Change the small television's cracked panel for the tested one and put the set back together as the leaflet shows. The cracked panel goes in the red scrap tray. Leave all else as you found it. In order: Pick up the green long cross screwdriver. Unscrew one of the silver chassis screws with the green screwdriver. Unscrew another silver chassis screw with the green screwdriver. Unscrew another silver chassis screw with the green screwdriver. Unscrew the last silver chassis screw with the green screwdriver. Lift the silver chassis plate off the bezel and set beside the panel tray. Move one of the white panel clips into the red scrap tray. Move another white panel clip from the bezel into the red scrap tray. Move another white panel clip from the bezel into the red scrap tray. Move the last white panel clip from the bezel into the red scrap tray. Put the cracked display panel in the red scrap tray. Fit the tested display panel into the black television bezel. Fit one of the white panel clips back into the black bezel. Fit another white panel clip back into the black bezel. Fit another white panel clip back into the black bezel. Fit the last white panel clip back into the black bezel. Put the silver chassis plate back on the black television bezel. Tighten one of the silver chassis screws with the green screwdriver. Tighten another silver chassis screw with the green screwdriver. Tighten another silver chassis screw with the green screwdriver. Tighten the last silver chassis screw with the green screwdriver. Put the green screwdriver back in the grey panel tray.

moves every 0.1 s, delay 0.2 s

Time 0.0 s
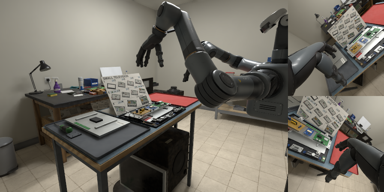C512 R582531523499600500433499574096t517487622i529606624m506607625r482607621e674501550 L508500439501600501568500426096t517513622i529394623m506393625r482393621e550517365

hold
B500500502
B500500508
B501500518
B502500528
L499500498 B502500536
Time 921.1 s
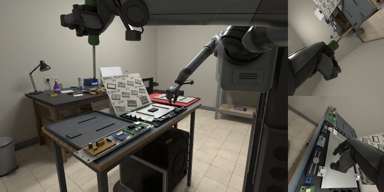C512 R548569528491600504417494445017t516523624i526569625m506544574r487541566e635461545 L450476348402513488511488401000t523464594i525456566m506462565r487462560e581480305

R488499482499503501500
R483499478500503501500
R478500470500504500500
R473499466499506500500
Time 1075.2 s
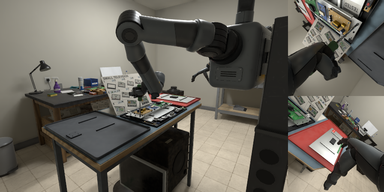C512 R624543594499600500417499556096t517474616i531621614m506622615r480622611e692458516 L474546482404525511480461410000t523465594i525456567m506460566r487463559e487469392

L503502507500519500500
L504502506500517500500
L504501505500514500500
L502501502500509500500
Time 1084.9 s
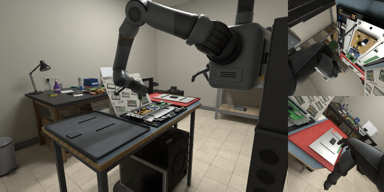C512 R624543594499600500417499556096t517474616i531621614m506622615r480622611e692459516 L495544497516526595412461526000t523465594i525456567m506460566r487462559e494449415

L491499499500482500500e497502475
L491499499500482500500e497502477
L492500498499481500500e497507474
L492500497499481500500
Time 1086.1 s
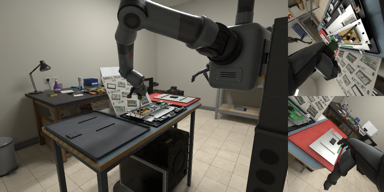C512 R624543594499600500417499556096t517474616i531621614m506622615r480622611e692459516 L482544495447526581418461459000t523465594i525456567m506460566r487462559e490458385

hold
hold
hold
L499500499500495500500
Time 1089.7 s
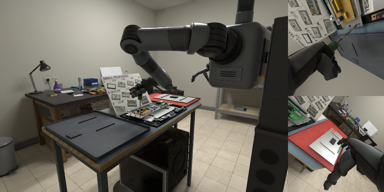C512 R624543594499600500417499556096t517474616i531621614m506622615r480622611e692458516 L478545469428526435553460425000t523465594i525456567m506461566r487463559e488476415

L499501499501499501500
L499502498
L500503498501500501500
L500503499
L501503500
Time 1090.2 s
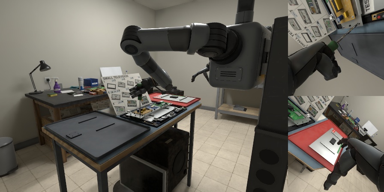C512 R624543594499600500417499556096t517474616i531621614m506622615r480622611e692458516 L478545469429526435554461425000t523465594i525456567m506461566r487463559e488476415

L501503500
hold
hold
hold
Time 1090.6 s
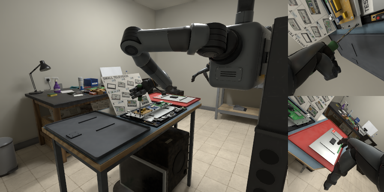C512 R624543594499600500417499556096t517474616i531621614m506622615r480622611e692458516 L478547468428526435554462425000t523465594i525456567m506461566r487463559e488477415

L499502502500505500500
L497503504500511500500
L496503505500514500500m500499499
L495503506500516500500m500498499
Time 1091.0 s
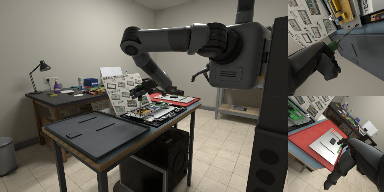C512 R624543594499600500417499556096t517474616i531621614m506622615r480622611e692458516 L478547469427526437552462423000t523465594i525456567m506461566r487463559e487477415

L495503506500518500500m500496498
L496503507500519500500e499490485
L497503507500518501500m500497497e500490488
L498503507499518501500m500498496
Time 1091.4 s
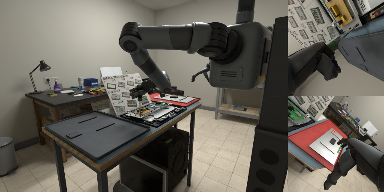C512 R624543594499600500417499556096t517474616i531621614m506622615r480622611e692458516 L475547472414527456533463413000t523465594i525456568m506460566r487463559e487474409

L498503507499516501500
L498503506499513501500
L499503503500508500500
hold
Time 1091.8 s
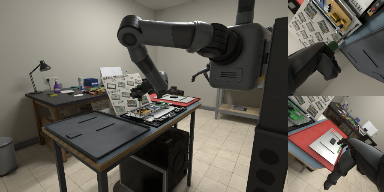C512 R624543594499600500417499556096t517474616i531621614m506622615r480622611e692459516 L474547476406526480509463408000t523465594i525456567m506460566r487463559e486470402

hold
L500503503499508501500e499506490
L500503506499516501500e500506479
L500503507500519501500
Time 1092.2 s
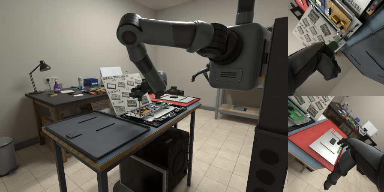C512 R624543594499600500417499556096t517474616i531621614m506622615r480622611e692459516 L473547478405527486503463407000t523465594i525456567m506460566r487463559e486469400

L501503507500520501500e502502477
L502502508500520501500e502504476
L502502508500518501500
L501502505500512501500
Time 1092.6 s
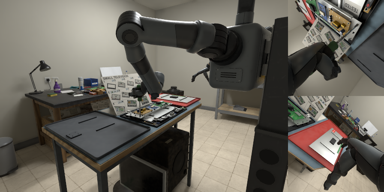C512 R624543594499600500417499556096t517474616i531621614m506622615r480622611e692459516 L474547482404527511479463410000t523465594i525456567m506460566r487463559e487470391

hold
L500502500500501500500
hold
L500502500500501500500
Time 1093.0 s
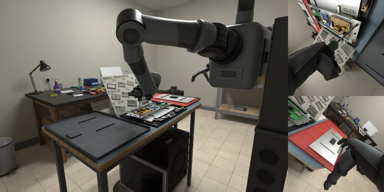C512 R624543594499600500417499556096t517474616i531621614m506622615r480622611e692458516 L474547485408526528464462415000t523465594i525456567m506460566r487463559e488470385

L500502502500505501500
L501502505500510501500
L502502506500513500500
L502501505500514500500
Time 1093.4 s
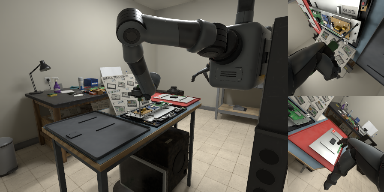C512 R624543594499600500417499556096t517474616i531621614m506622615r480622611e692458516 L474547486409526532459462417000t523464594i525456567m506460566r487463559e488470384

L503501504501514500500
L503501504501512500500m500500497
L501501502500507500500m500500496
Lm500500495
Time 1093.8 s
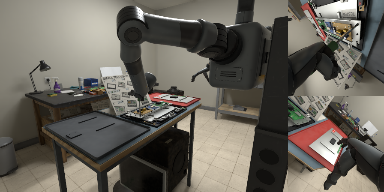C512 R624543594499600500417499556096t517474616i531621614m506622615r480622611e692458516 L476547489417526550444463426000t523464594i525456567m506460566r487462559e489470380

L500501500500501501500m500500494
Lm500499493
Lm500499492r500499499
L500501500500501500500
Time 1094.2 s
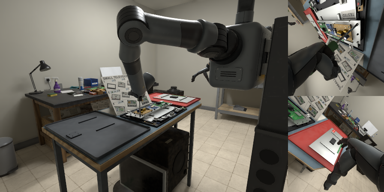C512 R624543594499600500417499556096t517474616i531621614m506622615r480622611e692458516 L476547490420526553441462429000t523464594i525457567m506460566r487463559e489471379

L502501503500506500500
L503501506501511500500m500499499r500499500
L504501505501513500500m500498498r500499501
L505501504500513500500e501504494
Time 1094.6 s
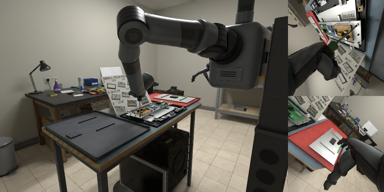C512 R624543594499600500417499556096t517474616i531621614m506622615r480622611e692458516 L477547491423526558436463433000t523465594i525457567m506460566r487463559e489471378

L505501503500512500500m500497496e501501498
L504501502500510500500e500493504
L502502501499507500500m500498495e499488508
L500502501499504500500e499491507
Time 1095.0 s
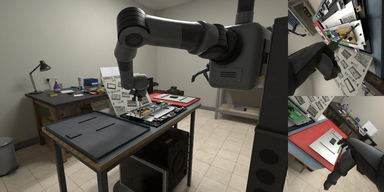C512 R624543594499600500417499556096t517474616i531621614m506622615r480622611e692458516 L480547493435525572425463445000t523465594i525456567m506460566r487462560e490473376

hold
hold
hold
L503501501501505500500
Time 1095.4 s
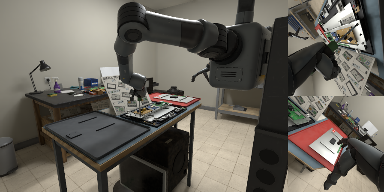C512 R624543594499600500417499556096t517474616i531621614m506622615r480622611e692458516 L480547494439526575422462450000t523464594i525456567m506460566r487463559e489469378

L505502503501511500500
L506502503500514500500
L506502503500513500500
L505502502500513500500
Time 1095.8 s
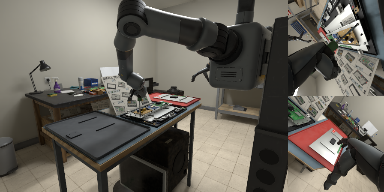C512 R624543594499600500417499556096t517474616i531621614m506622615r480622611e692458516 L482547495447526581417462458000t523464594i525456567m506460566r487463559e489464382

L504502501500512500500
L503502500501508500500
hold
L501502499
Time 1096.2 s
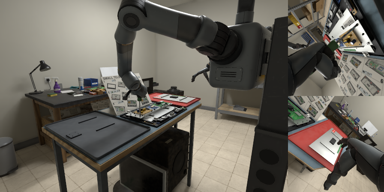C512 R624543594499600500417499556096t517474616i531621614m506622615r480622611e692458516 L484547496462527589411462474000t523464594i525456567m506460566r487463559e490457390

hold
L501502499501501500500
L503501500501505500500
L505501500501510500500
L506501501501513500500
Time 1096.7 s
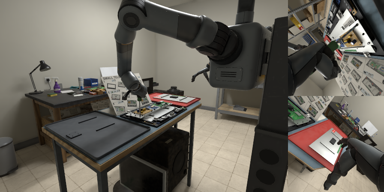C512 R624543594499600500417499556096t517474616i531621614m506622615r480622611e692458516 L484547496464526589411462475000t523465594i525456567m506460566r487463559e490457391

L506501501500514500500
L506501500500514500500
L506501500501512500500
L504501500501507500500
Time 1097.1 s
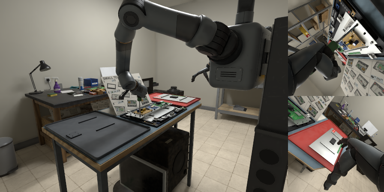C512 R624543594499600500417499556096t517474616i531621614m506622615r480622611e692458516 L487547497480527594408462491000t523465594i525456567m506460566r487463559e490455396

hold
hold
L503501499501506500500
L505501500501512500500
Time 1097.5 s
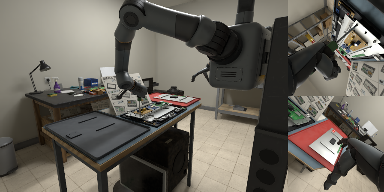C512 R624543594499600500417499556096t517474616i531621614m506622615r480622611e692458516 L489547497491527596407462501000t523465594i525456567m506460566r487463559e490455400

L506502500501513500500
L507502500500513500500
L507502499500514499500
L506502498501513499500
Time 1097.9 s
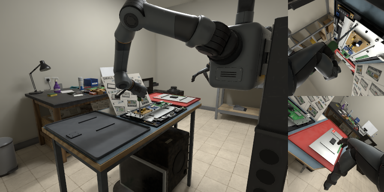C512 R624543594499600500417499556096t517474616i531621614m506622615r480622611e692458516 L491547497503526596408462513000t523465594i525456567m506460566r487463559e490455403

L504502498501508500500
hold
hold
hold
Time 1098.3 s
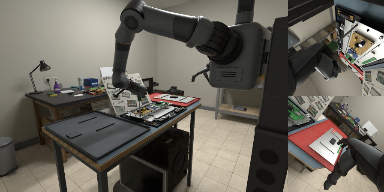C512 R624543594499600500417499556096t517474616i531621614m506622615r480622611e692458516 L494547497519527594412462529000t523464594i525456567m506460566r487463559e490456408

L502502498502505499500
L504502498501511499500
L506502497501513499500
L506502497501513499500
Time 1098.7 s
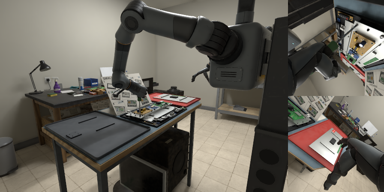C512 R624543594499600500417499556096t517474616i531621614m506622615r480622611e692458516 L495547497524527593414462533000t523465594i525456567m506460566r487463559e490456409

L506502497501513499500
L506501497501513499500
L504501497502508499500
L501501498502503499500
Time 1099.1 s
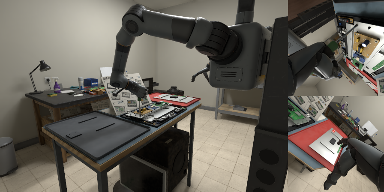C512 R624543594499600500417499556096t517474616i531621614m506622615r480622611e692458516 L498547496542527587422463550000t523465594i525456567m506460566r487463559e491458414

hold
hold
L503501499501506499500
L505501497501511499500
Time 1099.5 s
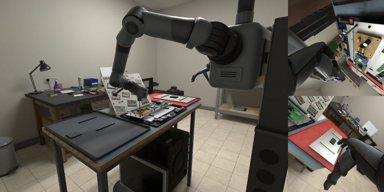C512 R624543594499600500417499556096t517474616i531621614m506622615r480622611e692458516 L499547495546527585424462553000t523465594i525456567m506460566r487463559e491459416

L505501496501513499500
L504501496501513499500
L504501495501513499500
L504502495501513499500
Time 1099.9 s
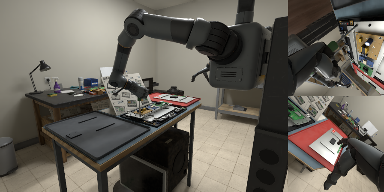C512 R624543594499600500417499556096t517474616i531621614m506622615r480622611e692458516 L501547494559527577433462564000t523465594i525456567m506460566r487463559e492460421

L503502497501508499500
hold
hold
hold
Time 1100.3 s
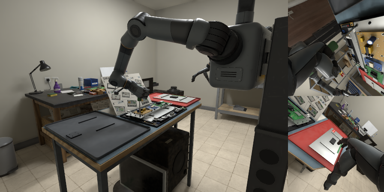C512 R625543594499600500417499556096t517474616i531621614m506622615r480622611e692458516 L503547492569527568443462573000t523465594i525456567m506460566r487463559e494461428

L502501497501507499500
L505500495501514499500
L506500495501516499500m500500498
L505500496500515499500m500499497
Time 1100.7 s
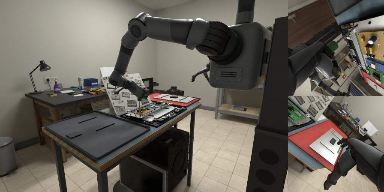C512 R624543594499600500417499556096t517474616i531621614m506622615r480622611e692458516 L504547491573527563448462577000t523465594i525456567m506460566r487463559e495461430

L503500497500510499500m500499496r500499500
Lm500499494
Lr500499499
L500500500501500499500m500499493
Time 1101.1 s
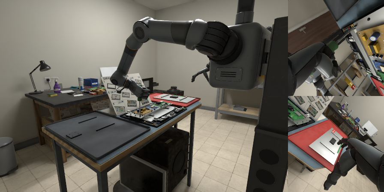C512 R624543594499600500417499556096t517474616i531621614m506622615r480622611e692458516 L506547489583527549462463585000t523465594i525456567m506460566r487463559e500462438

hold
L502498499501500500500
L502496498502499501500
L501494499502498501500
